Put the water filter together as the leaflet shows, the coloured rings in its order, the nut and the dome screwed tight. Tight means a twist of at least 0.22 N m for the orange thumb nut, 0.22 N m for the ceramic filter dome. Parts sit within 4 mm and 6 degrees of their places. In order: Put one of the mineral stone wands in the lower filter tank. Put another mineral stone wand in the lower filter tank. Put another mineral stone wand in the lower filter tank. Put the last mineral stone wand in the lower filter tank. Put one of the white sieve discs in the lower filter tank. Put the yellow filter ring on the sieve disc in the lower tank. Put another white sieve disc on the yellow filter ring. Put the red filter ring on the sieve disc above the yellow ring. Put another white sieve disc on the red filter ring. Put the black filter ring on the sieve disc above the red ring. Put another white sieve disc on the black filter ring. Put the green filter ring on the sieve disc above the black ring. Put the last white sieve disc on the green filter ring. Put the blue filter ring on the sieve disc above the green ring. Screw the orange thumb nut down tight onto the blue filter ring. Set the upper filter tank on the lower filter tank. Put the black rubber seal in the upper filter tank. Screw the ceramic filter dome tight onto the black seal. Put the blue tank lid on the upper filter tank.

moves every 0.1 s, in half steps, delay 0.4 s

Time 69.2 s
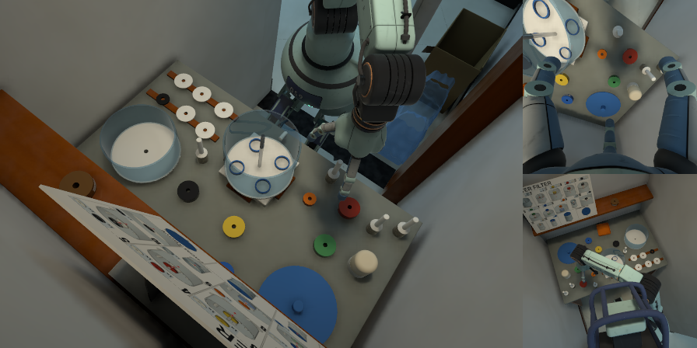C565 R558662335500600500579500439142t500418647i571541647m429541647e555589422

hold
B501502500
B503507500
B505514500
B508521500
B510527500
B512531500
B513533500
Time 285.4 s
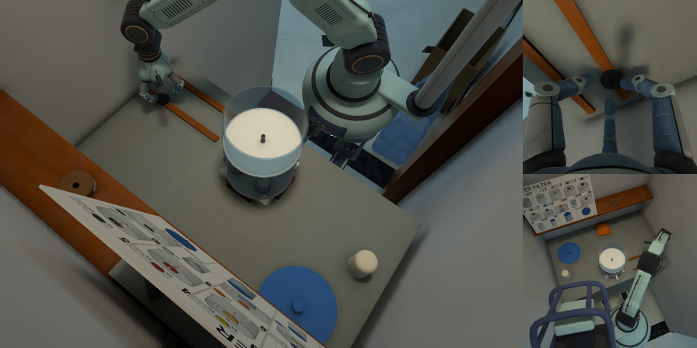C565 R445714413500600500401500512043t500466645i523514645m476514644e520607412

R500502500
R500516500
R499532502
R499536502
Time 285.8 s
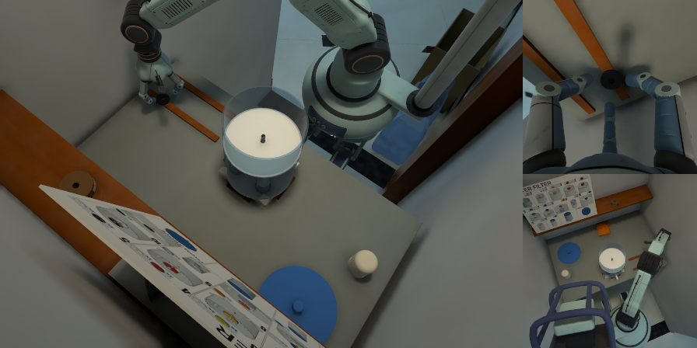C565 R445714413500600500401500512055t500464646i531518646m469517646e520607412

R499528502i499500500m501500500
R500518500t500504499i495497499m505497499
R500508500t500500501i500500501m501500500
Rt500505499i495497499m506497499
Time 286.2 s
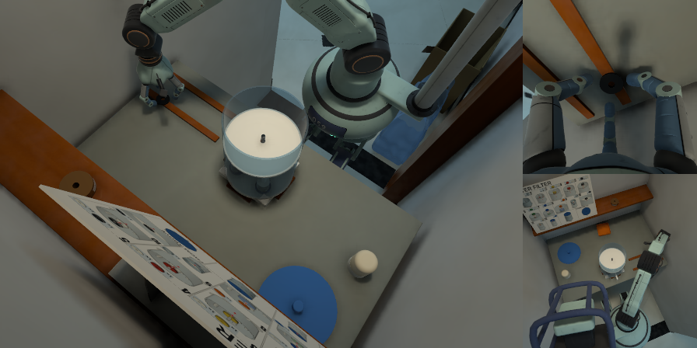C565 R445719413500600500401500512056t500464646i531518646m469518646e518609412

Rt500500501i501501501m498501501
Rt500511500i490494500m509495500
Rt500501500i499499500m501500500
Rt500506499i492496498m508495498
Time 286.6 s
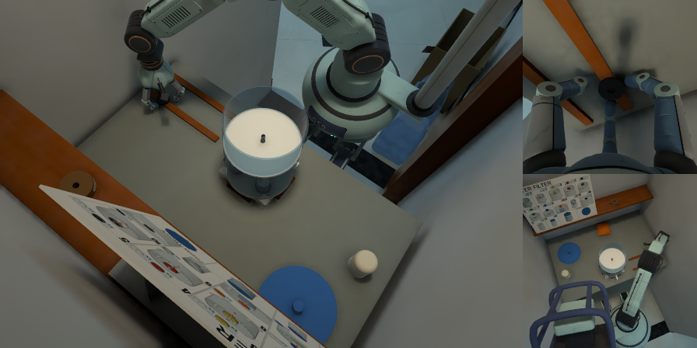C565 R445722413500600500401500512049t500467646i528516646m473516646e517610412

Rt500505500i495497500m504497500
Rt500504500i497498500m503498500
Rt500501500i499499500m501500500
Rt500505497i493496496m507496496
Rt500510495i486492493m513492493
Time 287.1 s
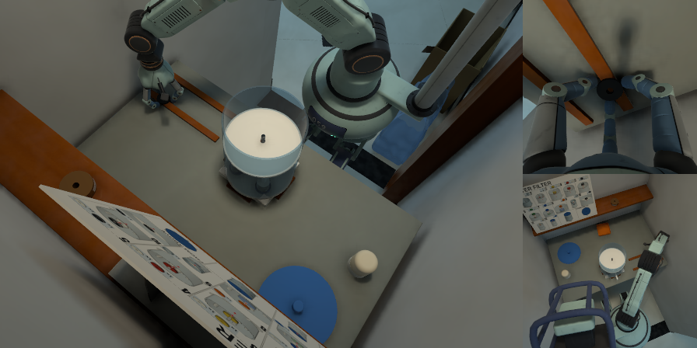C565 R445722413500600500401500512038t500472646i523513646m477513646e517610412

Rt500512495i485491493m515491493
Rm514492494
hold
hold
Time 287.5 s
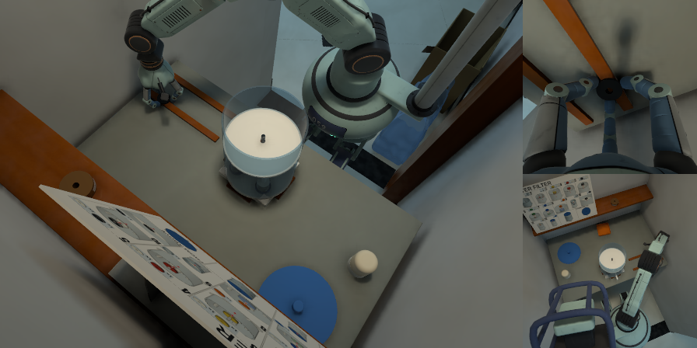C565 R445722413500600500401500512035t500473646i521513646m479512645e517610412

R504478498501498498500m513493494
R509454494501494498500
R521434482500486500500
R534424472500476500500
R547418463500470500500
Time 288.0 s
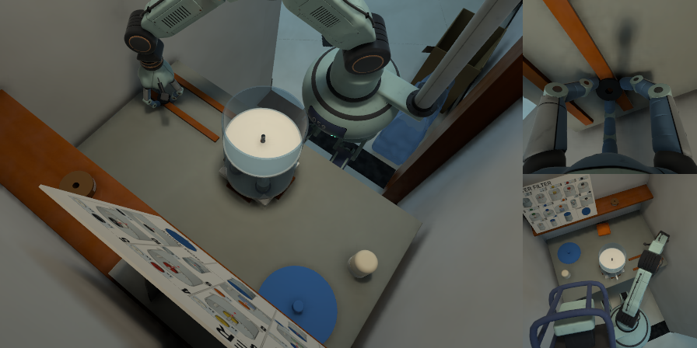C565 R445721413500600500401500512033t500474646i521513646m480512645e518609412

R553418457500466500500
R553424457501464498500
R551428456499462497500
R549434460499462497500
